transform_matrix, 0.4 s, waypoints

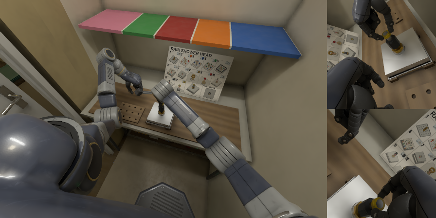R 514 217 150, 0 0 -100, 94 34 0, 8, tips 15 32 124, 15 65 126, 7 45 63, -10 43 56, -22 42 51. L 528 385 155, 0 0 -100, -31 95 0, 20, tips 15 -22 124, 15 -72 125, 6 -43 74, -10 -40 66, -21 -39 60. Camera 103 32 688, 56 23 -80, 39 -92 0
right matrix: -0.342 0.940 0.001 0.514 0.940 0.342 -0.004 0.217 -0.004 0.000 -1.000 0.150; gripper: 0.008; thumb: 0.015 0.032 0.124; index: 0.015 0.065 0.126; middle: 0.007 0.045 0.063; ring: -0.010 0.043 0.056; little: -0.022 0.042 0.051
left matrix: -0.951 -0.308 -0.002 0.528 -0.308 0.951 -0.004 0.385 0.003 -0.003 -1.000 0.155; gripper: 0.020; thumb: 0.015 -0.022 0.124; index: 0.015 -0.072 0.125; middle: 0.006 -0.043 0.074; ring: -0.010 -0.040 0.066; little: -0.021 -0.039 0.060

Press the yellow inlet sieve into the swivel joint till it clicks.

right matrix: -0.342 0.940 0.002 0.515 0.940 0.342 -0.004 0.217 -0.004 0.000 -1.000 0.146; gripper: 0.000; thumb: 0.017 0.045 0.120; index: 0.017 0.052 0.122; middle: 0.007 0.045 0.062; ring: -0.010 0.042 0.056; little: -0.021 0.042 0.051
left index: 0.015 -0.071 0.125; ring: -0.010 -0.040 0.067; little: -0.021 -0.039 0.059
